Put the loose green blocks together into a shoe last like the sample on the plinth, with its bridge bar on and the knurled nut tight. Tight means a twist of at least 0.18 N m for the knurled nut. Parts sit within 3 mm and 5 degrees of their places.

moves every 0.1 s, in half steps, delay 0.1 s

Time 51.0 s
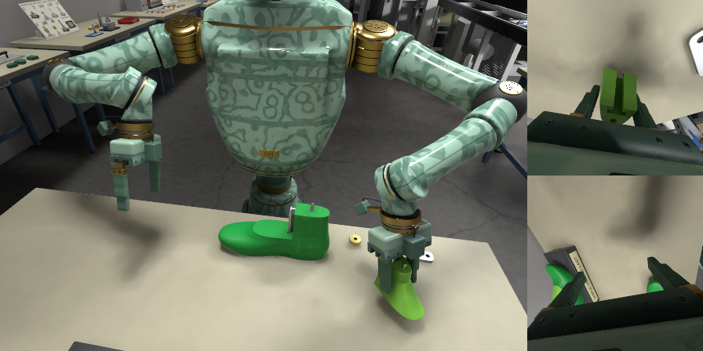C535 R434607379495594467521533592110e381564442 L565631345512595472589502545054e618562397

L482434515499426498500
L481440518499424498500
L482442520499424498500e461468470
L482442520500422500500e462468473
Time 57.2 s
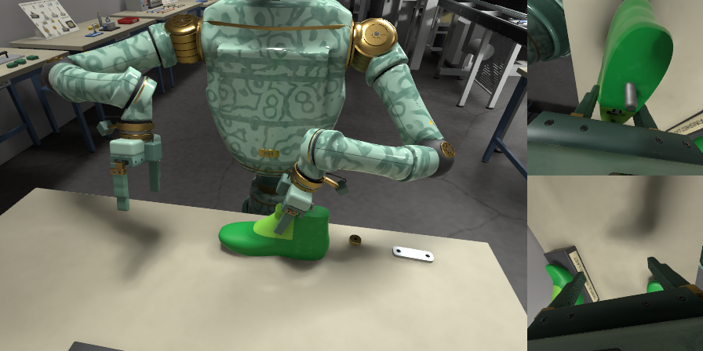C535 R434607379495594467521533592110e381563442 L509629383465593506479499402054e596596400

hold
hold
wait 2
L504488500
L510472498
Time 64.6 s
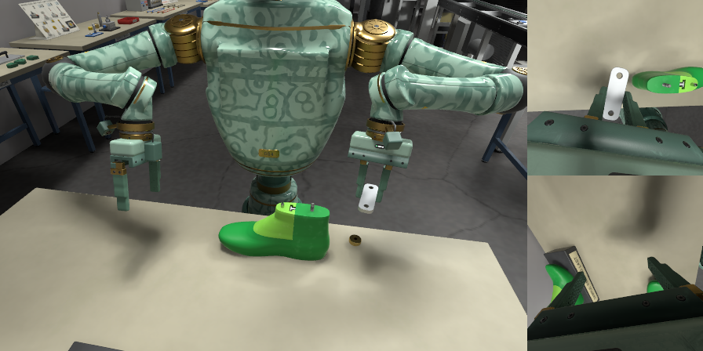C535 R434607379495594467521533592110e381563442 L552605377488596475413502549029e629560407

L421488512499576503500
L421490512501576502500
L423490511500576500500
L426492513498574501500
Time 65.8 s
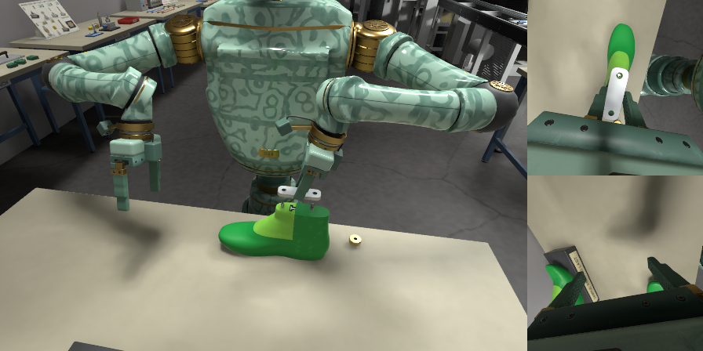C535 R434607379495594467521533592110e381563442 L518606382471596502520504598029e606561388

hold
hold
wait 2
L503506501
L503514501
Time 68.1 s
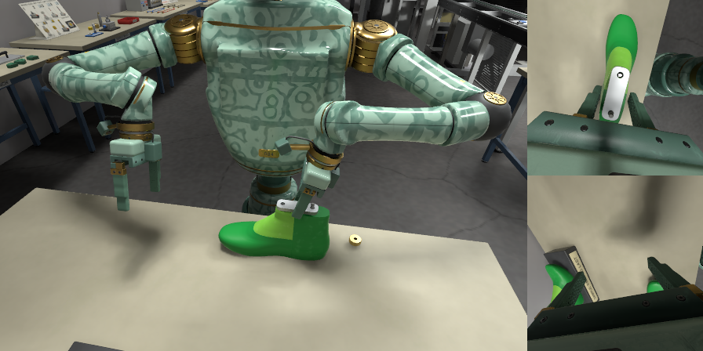C535 R434607379495594467521533592110e381563442 L518616382470595503521504598048e606566389

R504502500501490502500 L504486500
R510506503501480504500 L508472499500498500500
R515508505501470504500 L519454499504490499500
R520510508503462503500 L530444500508476497500
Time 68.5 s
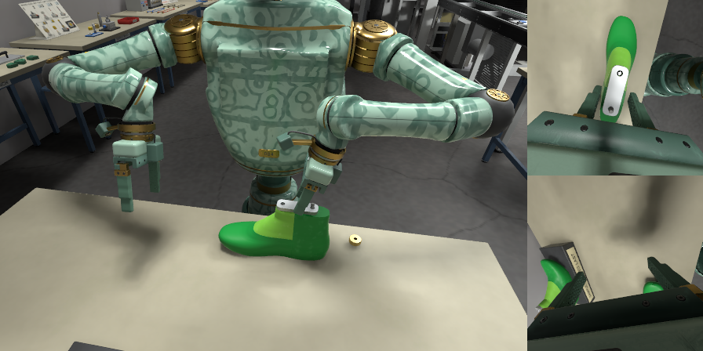C535 R436608379497594467508533594110e381563442 L520611382471596502518503598048e608563389

R526514507504448505500 L542452504511456496500
R531518510503438508500 L546468504516440492500
R534520511500430506500 L550482507518430491500
R536520510500428504500 L551488507518428491503
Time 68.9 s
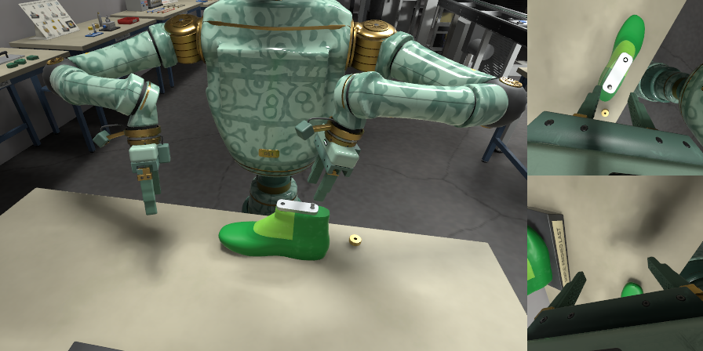C535 R442612381507595470467530589110e381564441 L529604383474597502479493597048e614560393

R536520510498428505500 L552494508517426489500
R536518510493426505500 L551498507517426489500
R536520512491426503500 L551502507515426490500
R536520512491428503500 L549508505514426491500
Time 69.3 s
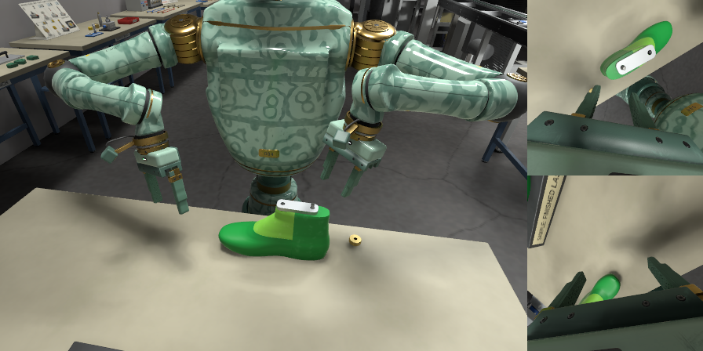C535 R448616382517595473429531563110e382565441 L539603384479598501437485576051e620560397

R536520512488428502500 L543514506514424491500
R536518510485428501500 L536522506512426491500
R536518510484428502500 L529530504511426490500
R536518510481428501500 L527538505509424490500
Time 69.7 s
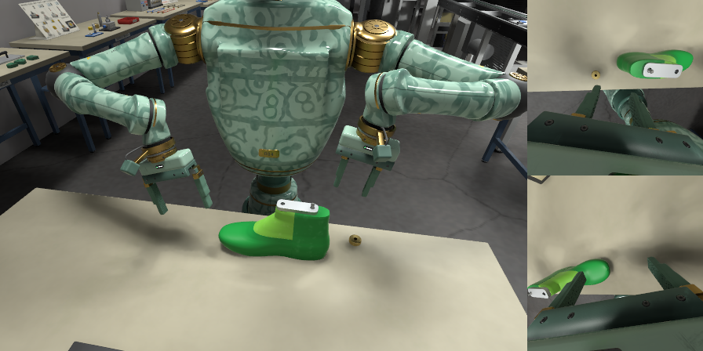C535 R456620384529593477407533516110e382566441 L547607385484599501406485531051e625561403

R536518510478430499500e501502497 L523544504509424490500
R536518510478432498500 L518548504507426491500
R536518510476432498500 L516548503505426492500
R536520510471430498500 L516550503505424492503
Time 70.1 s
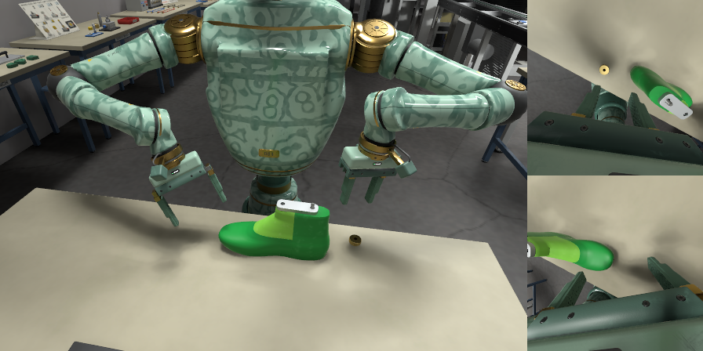C535 R464625386541589481415531458110e384568439 L552617385491600500405491469051e626567406

R534518511469432497500 L516548503504424492500
R534518511469434497500 L516548503503426490500
R534516511469438497500 L514542503502432493500
R533516509468442495500 L512538504502442493500
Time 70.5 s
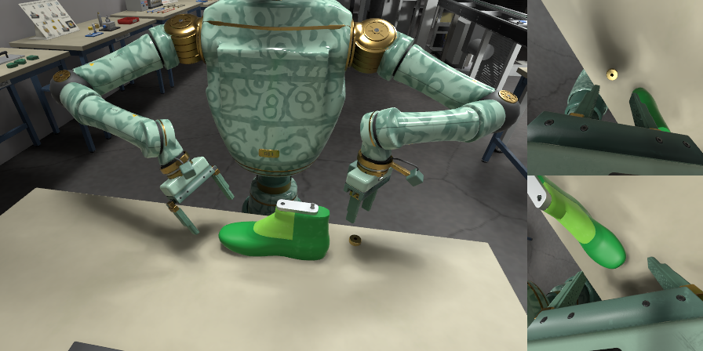C535 R471629388552584484446518418110e385570438 L555627386496600500434497425054e626573409

R526512507473452495500 L511528502500456496500
R520510508477462496500 L507520502499470496500
R515508507484472497500 L504510500499480498500
R512506504487478499500 L503506501499488498500
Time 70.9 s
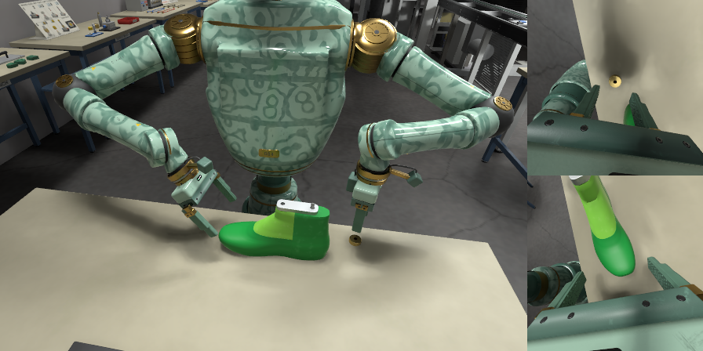C535 R476631390558580487473504404110e386572437 L557632386499600499454499411054e626576410

R507502502493488498500 L503504501500494500500
R503500501497496499500 L501502502500498500500
hold
hold
hold
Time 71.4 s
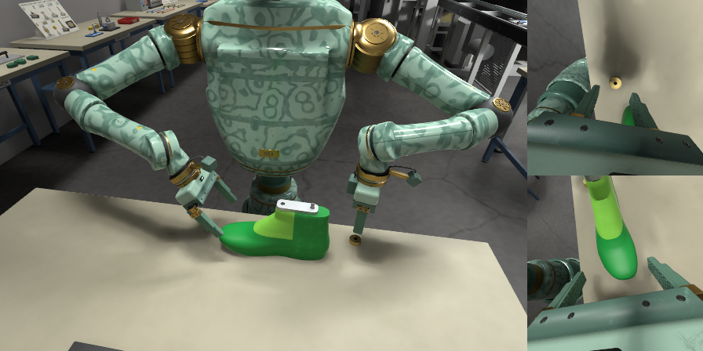C535 R477632390560579487478500402110e387573437 L557633386499600499457499410054e626577410

R506506498 L498506501
R511516496 L498516501
R523530492 L498530501
R530540489 L498542501
R535546491 L498548501
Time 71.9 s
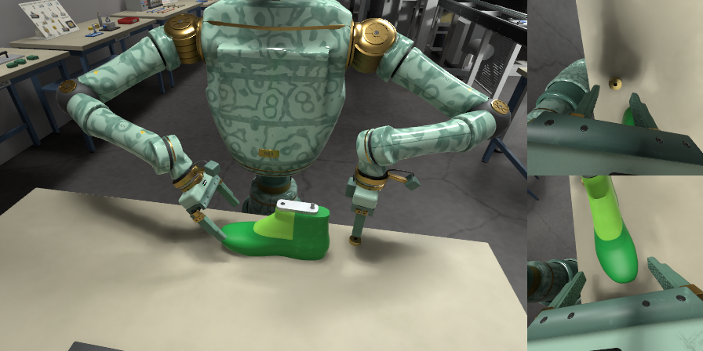C535 R480636388560579487479501402110e390576434 L557637386499600500457499410054e625579411

R535544491 L500546500
R528536494 L500536500
R520526497e519512487 L500526500
R515518499 L499518503
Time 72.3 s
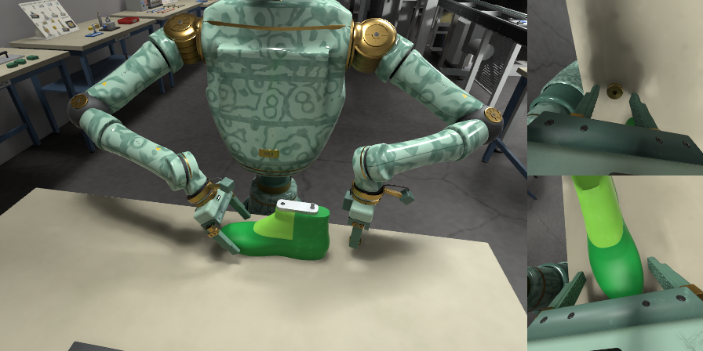C535 R487645387559579488478501402110e396582430 L557646386499600500457499410054e624583412

R512514498 L500514500
L500510500
R502502499
hold
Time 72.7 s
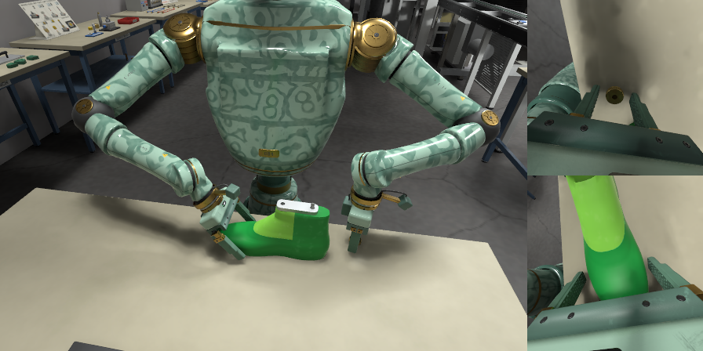C535 R489648386559580487478501402110e398583429 L556649385499600500457499410054e624584412

R500498500498500501460 L501498502500500500460
R500498500498500501460 L501498502500500500460
R501500502500500500460 L501498502500500500463
R501500502500500500490
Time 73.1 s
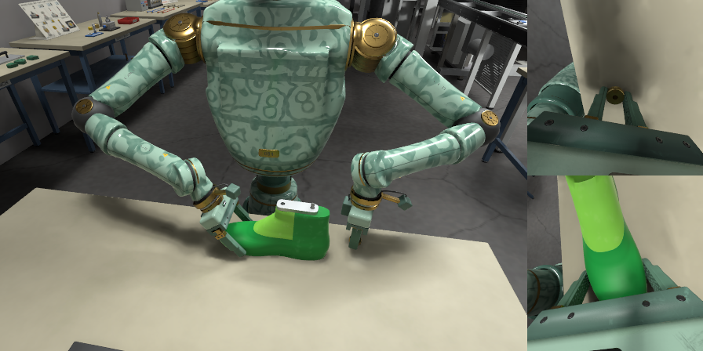C535 R489648386559580487478500402088e397583429 L556649386499600500457499410029e624584413

R501500502500500500490
R501500502500500500490 L500500500
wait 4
L500486500
L500470500
L497446499500498500500
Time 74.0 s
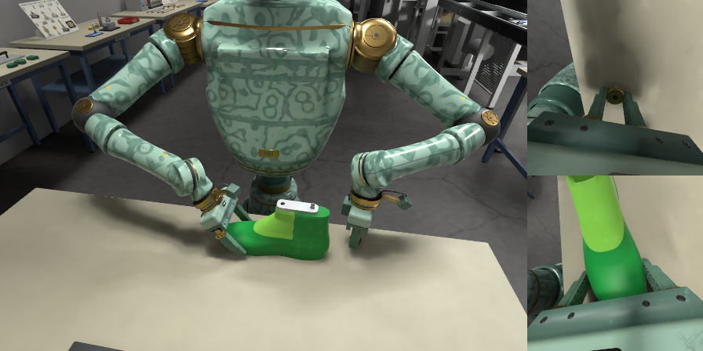C535 R489648386559580487478500402088e397583429 L556647386499600499457499410029e624583412

L491424499500496500500
L482400496500490500500
L473384495500484500500
L464374494500480500500
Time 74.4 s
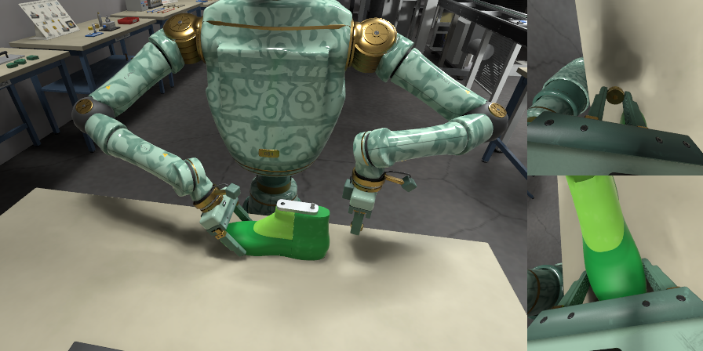C535 R489648386559580487478500402088e397583429 L554630385499600499462498408029e623576407

L454376491502480499500
L432394489503478501500e434456426
L412416486503478501500e415454420
L409450485500480500500e413460432
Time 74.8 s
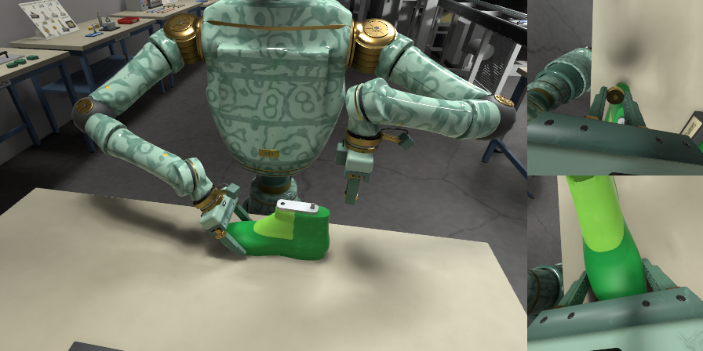C535 R489648386559580487478500402088e397583429 L543607383499600499476499403029e611567392

L418478486500484500500e420478451
L442504492500488500500e445500473
L464516496
L482518498499496503500
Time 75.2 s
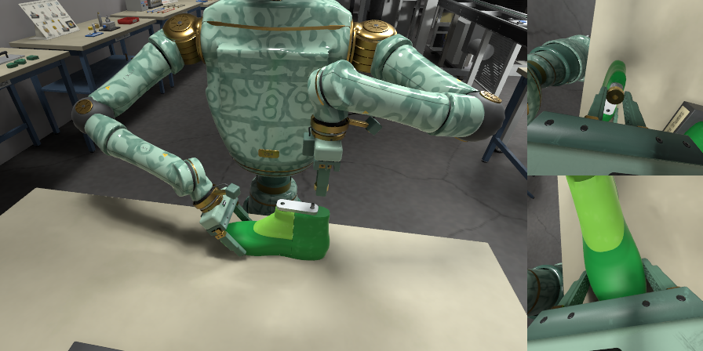C535 R489648386559580487478500402088e397583429 L528603381500600500487500401029e598565385

L490512497e496504500
Le499496498
hold
L501500502
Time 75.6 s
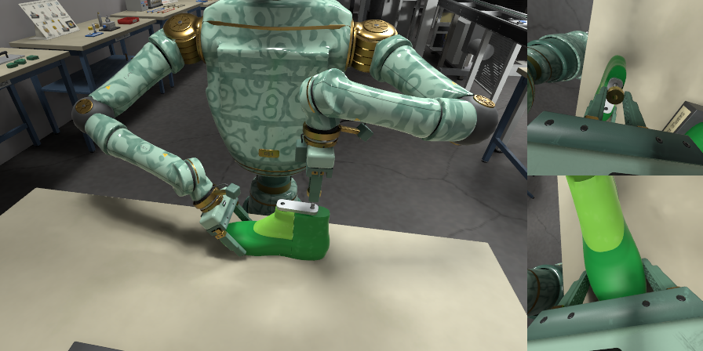C535 R489648386559580487478500402088e397583429 L526606380499600499488499401029e597566385

hold
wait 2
L501506502
L503512501
L503516501
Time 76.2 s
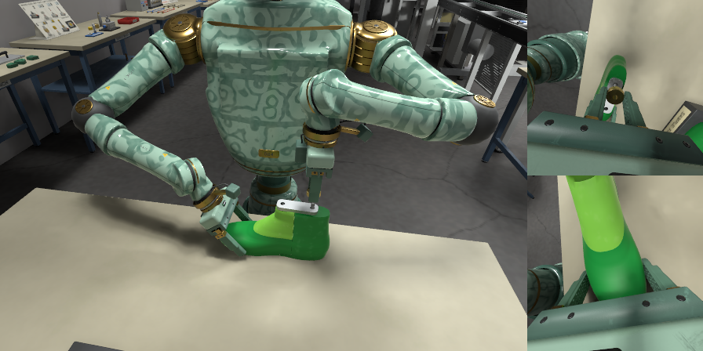C535 R489648386559580487478500402088e397583429 L526607380499600499488499401029e598567385

L501518502
L501518502
L500514500
L500512500
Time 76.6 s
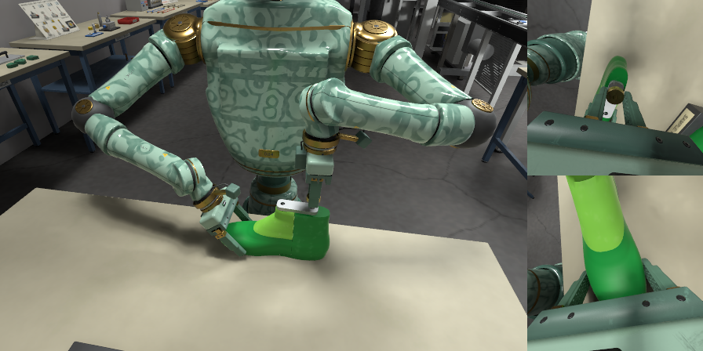C535 R489648386559580487478500402088e397583429 L526610380499600499488499401029e598569386

L501510502
L501506502
hold
hold
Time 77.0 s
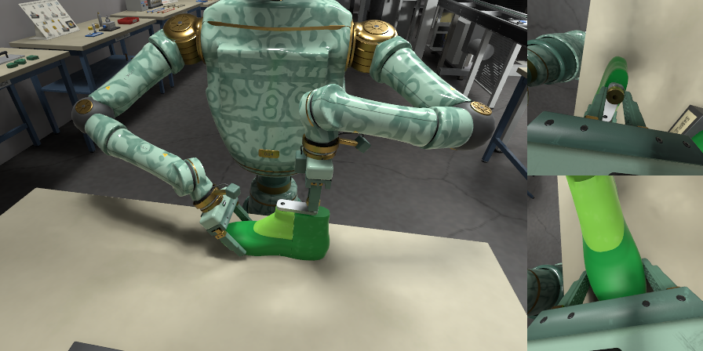C535 R489648386559580487478500402088e397583429 L526612380499600499488499401029e598570386

L500502500500526500500
L500502500500556500500
L500502500500586500500
L500502500500606500500
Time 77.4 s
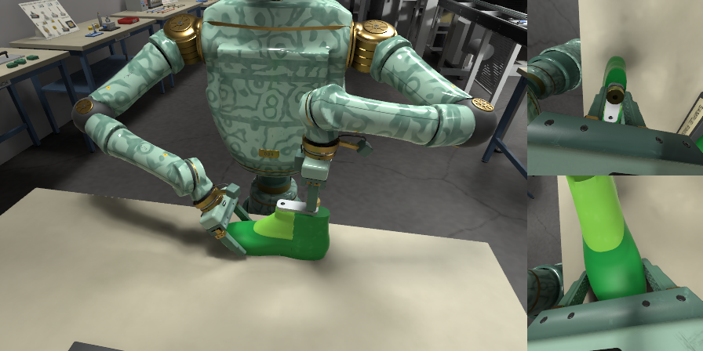C535 R489648386559580487478500402088e397583429 L526612380499600500463499407029e598568386

L500502500498614501500
L500500500498616501500
L499500498498618501500
L499500498498618501500
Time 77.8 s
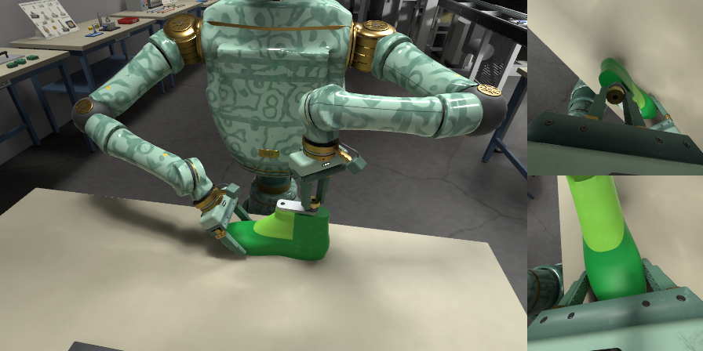C535 R489648386559580487478500402088e397583429 L526612380499600500403499475029e599559384

L499500498498616501500
L499500498498616501500
L499500498498618501500
L499500498498618501500
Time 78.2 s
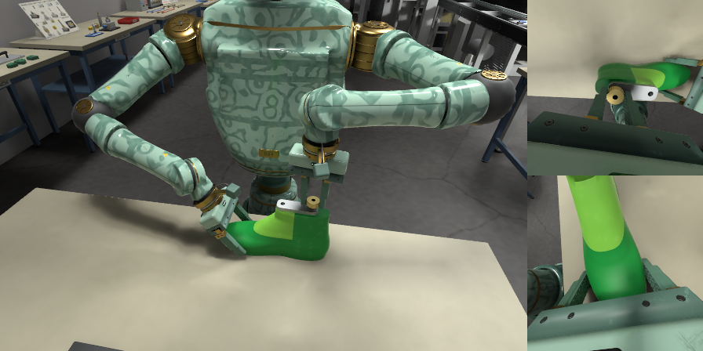C535 R489648386559580487478500402088e397583429 L526612380499600500417499555029e599553383

L497500499500618500500
L497500499500616500500
L498500501500618500500
L498500501498618501500
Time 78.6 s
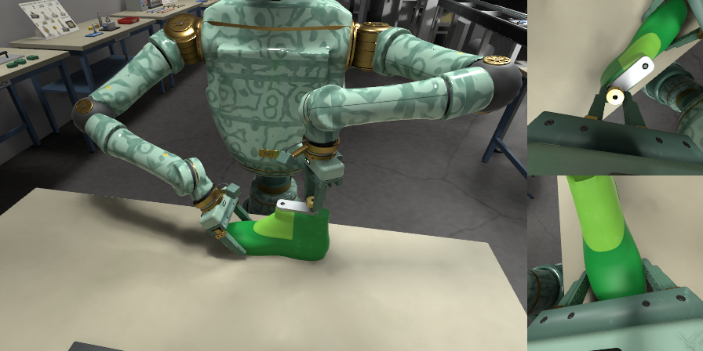C535 R489648386559580487478500402088e397583429 L526612380499600500486500599029e598547383

L498500501498616501500
L498500501500616500500
L498500501500618500500
L498500501498618501500
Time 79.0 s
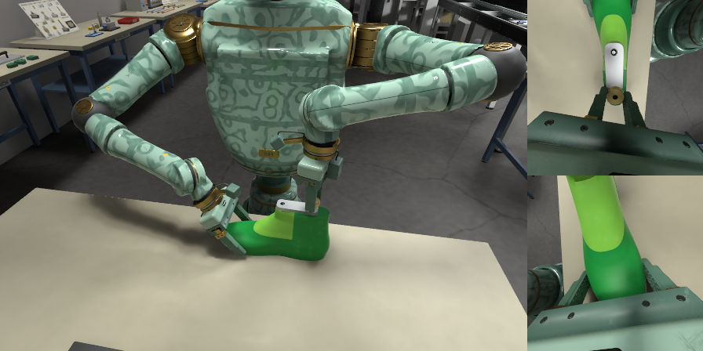C535 R489648386559580487478500402088e397583429 L526612380499600500565501576029e597541383

L498500501498618501500
L498500501498618501500
L498500501497616499500
L498500501497616499500
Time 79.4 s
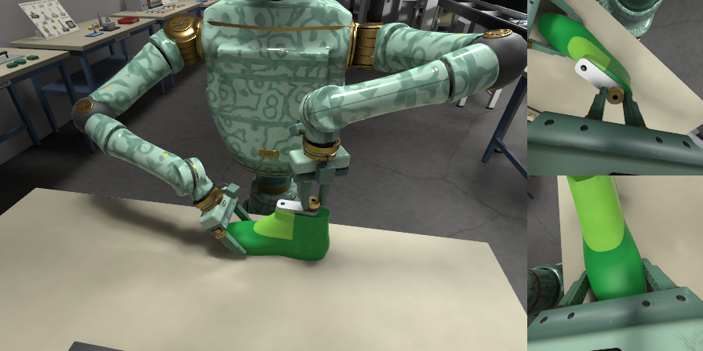C535 R489648386559580487478500402088e397583429 L526612380499600500599501512029e596538383

L500500500500618500500
L500500500500614500500
L500500500499592498500
L500500500499564498500
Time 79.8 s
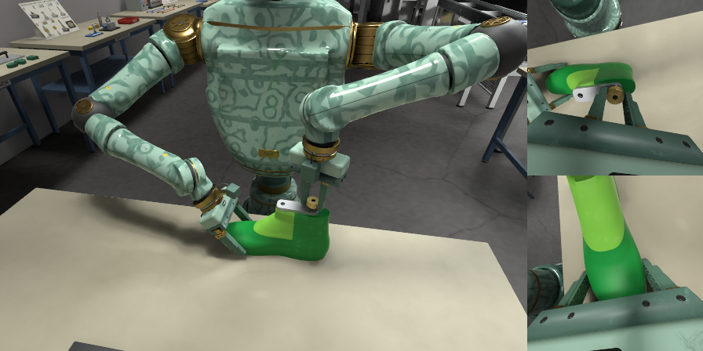C535 R489648386559580487478500402088e397583429 L526613380499600500572501431029e594532384

L500500500500534500500
hold
hold
hold
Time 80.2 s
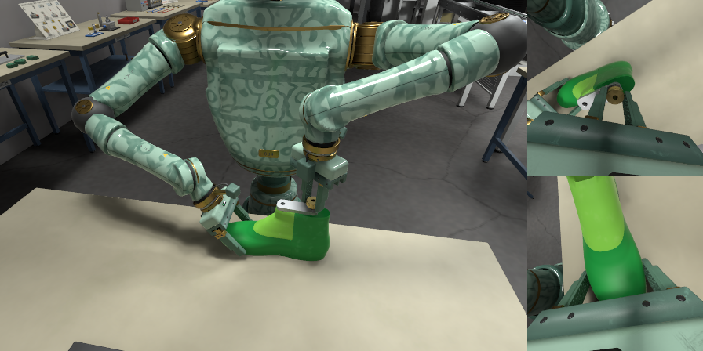C535 R489648386559580487478500402088e397583429 L526613380498600500561501421029e594532384

L500500500499500498515
hold
hold
hold
L501500502500486500500
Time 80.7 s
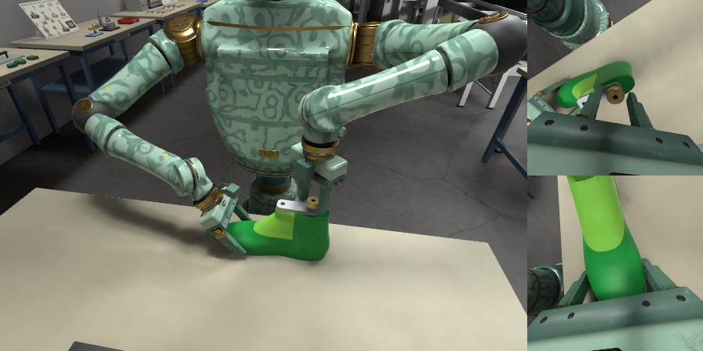C535 R489648386559580487478500402088e397583429 L526613380499600500561500421044e594532383

L501500502501462502500
L501500502501434502500
L500498500500410500500
L500498500500394500500
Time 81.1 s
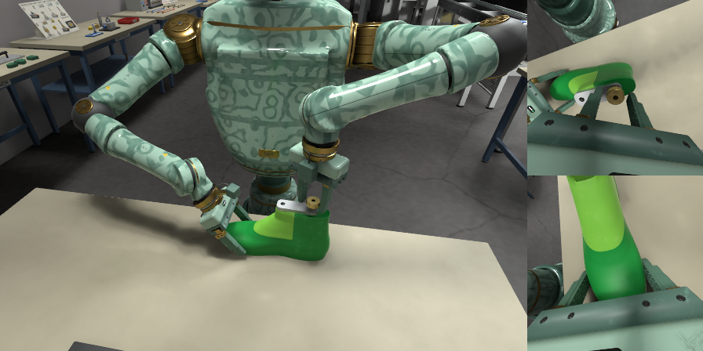C535 R489648386559580487478500402088e397583429 L526613380499600500584501446044e595534383

L501500502500388500500
L503500501500388500500
L500500500499388503500
L500500500499388503500
